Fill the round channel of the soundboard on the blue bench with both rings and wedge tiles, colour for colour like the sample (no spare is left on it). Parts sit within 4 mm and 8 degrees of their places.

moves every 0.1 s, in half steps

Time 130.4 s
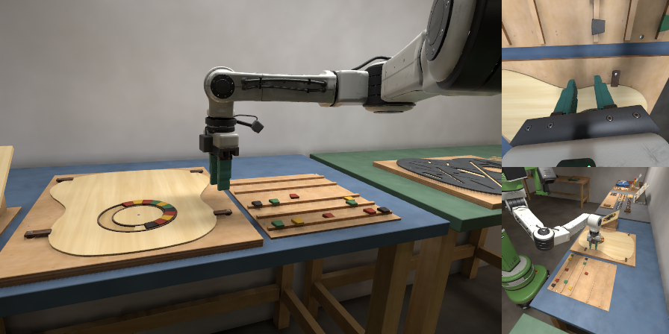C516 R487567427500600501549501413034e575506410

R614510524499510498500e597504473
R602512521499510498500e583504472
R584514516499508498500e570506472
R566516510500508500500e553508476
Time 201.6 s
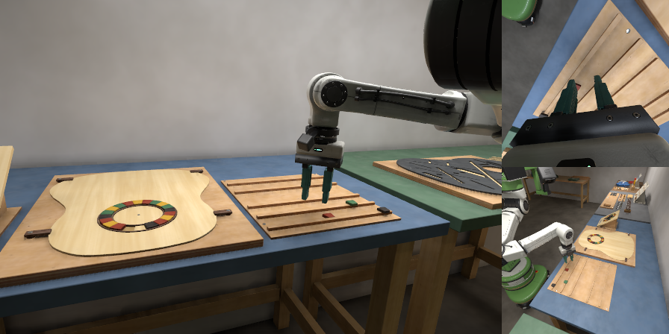C516 R545568416499600500409499541034e622515383

R628504534500562500500
R625504533500562497500
R617506530500560497500
R606510526500560500500
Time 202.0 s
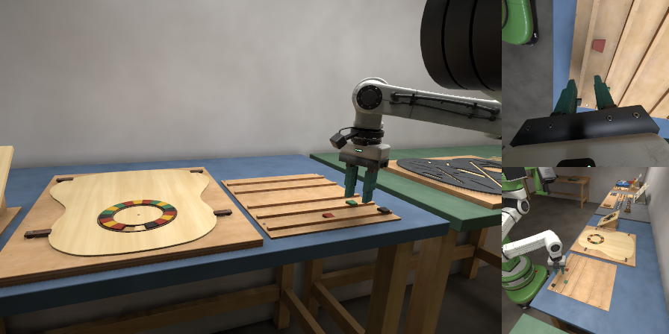C516 R568569422500600500432500574034e634517367

R589512522500554500500e524506454
R570512517502542499500
R547512513502530499500
R529512507500518500500
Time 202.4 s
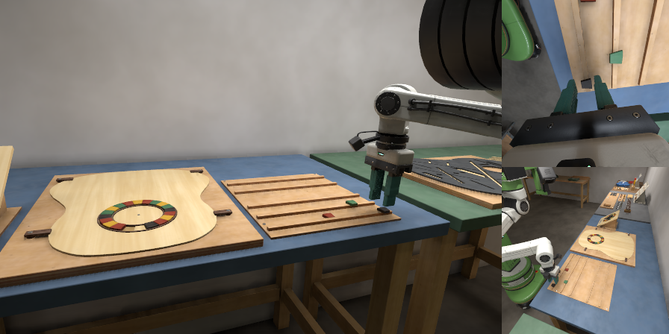C516 R584572426499600500462500592034e638519359

R514508504500510500500
R504504502
R501502502
hold
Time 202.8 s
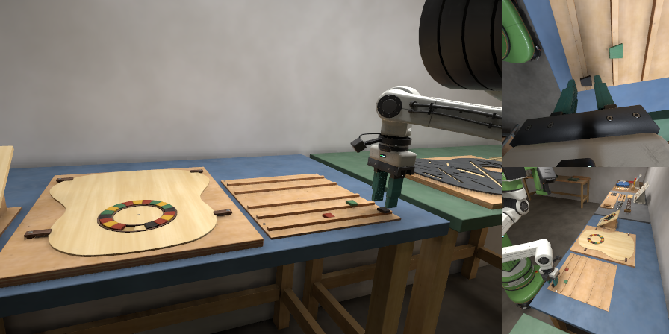C516 R586573427500600500464500593034e638519358

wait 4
R497498500
hold
hold
hold
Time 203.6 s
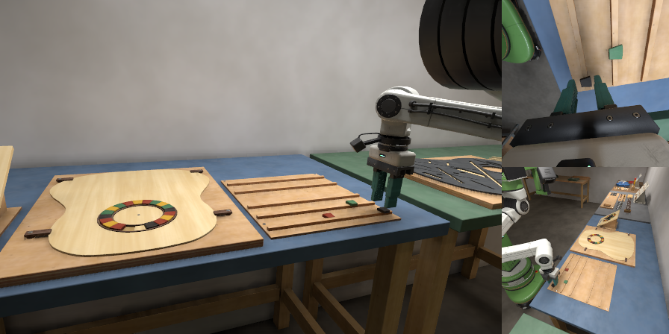C516 R585573427500600500464500593034e638519358

R500512500
R499524498500502500500
R499522498
R500512500
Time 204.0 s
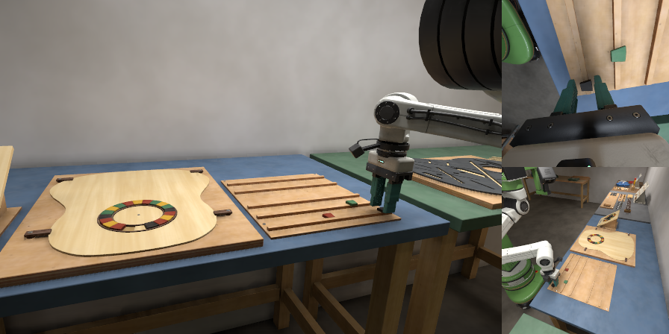C516 R585577427499600500465500594034e637522358

R500506500
hold
hold
R500498500500500500479
hold
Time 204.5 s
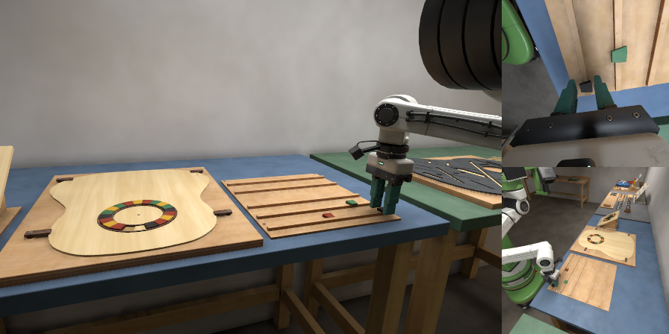C516 R585577427500600500465500594034e637522358

hold
hold
hold
hold
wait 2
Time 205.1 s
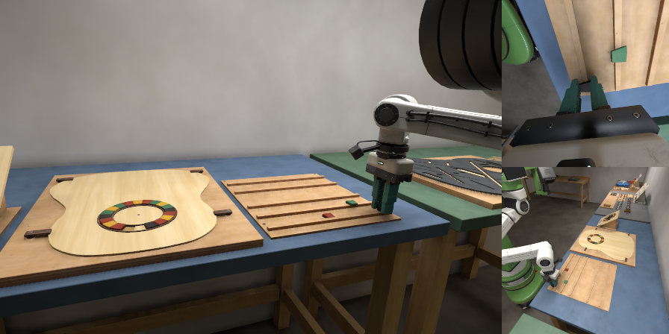C516 R585577427500600500465500594022e637522358

R499490498
R493480498500498500500
R476476494499490498500e500482516
R456478488499480498500e495482525
